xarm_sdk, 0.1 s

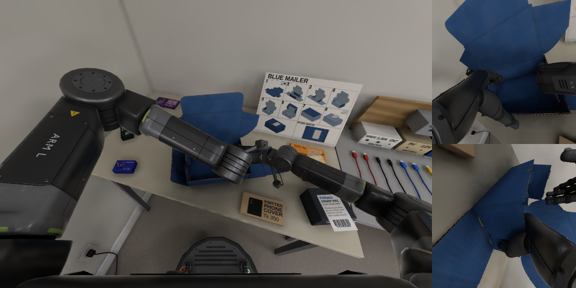R 491 -116 840, 74 9 -67, -13 99 -2, 0, tips 16 37 124, 27 49 125, 4 50 123, -12 49 122, -28 49 109. L 383 -13 941, 13 -5 -99, -88 -47 -9, 96, tips 15 12 123, 21 -105 125, 4 -107 125, -13 -107 122, -28 -104 102. Base. Head 0 49. Camera 79 -2 1407, 64 0 -77, 0 -100 0
right.set_servo_cartesian([491.3, -116.3, 839.6, -178.2, 48.0, -171.0])
right.set_gripper_position(0)
right.move_thumb(16.3, 37.3, 124.1)
right.move_index(26.8, 49.4, 125.3)
right.move_middle(3.6, 49.6, 123.3)
right.move_ring(-12.4, 48.6, 121.8)
right.move_little(-27.8, 48.6, 108.9)
left.set_servo_cartesian([383.4, -12.7, 940.8, -175.0, -6.1, -62.4])
left.set_gripper_position(850)
left.move_thumb(15.0, 12.3, 123.0)
left.move_index(21.4, -104.9, 124.5)
left.move_middle(4.5, -106.6, 125.1)
left.move_ring(-12.7, -106.6, 121.7)
left.move_little(-27.8, -104.5, 102.1)
base.move(0.0, 0.0, 0.0)
head.move(-0.1, 48.6)

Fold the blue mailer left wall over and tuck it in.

right.set_servo_cartesian([492.3, -117.3, 834.6, -178.1, 47.5, -171.0])
right.move_thumb(18.4, 66.0, 111.6)
right.move_index(19.3, 35.9, 118.2)
right.move_middle(4.1, 46.1, 121.8)
right.move_ring(-11.7, 44.9, 120.2)
right.move_little(-28.0, 48.2, 108.7)
left.set_servo_cartesian([378.4, -19.4, 933.4, -170.1, -3.1, -68.6])
left.set_gripper_position(845)
left.move_thumb(15.1, 11.8, 123.3)
left.move_index(21.3, -105.5, 124.6)
left.move_middle(4.5, -106.5, 125.1)
left.move_ring(-12.4, -106.7, 121.8)
left.move_little(-27.9, -104.8, 102.5)
head.move(0.0, 48.6)
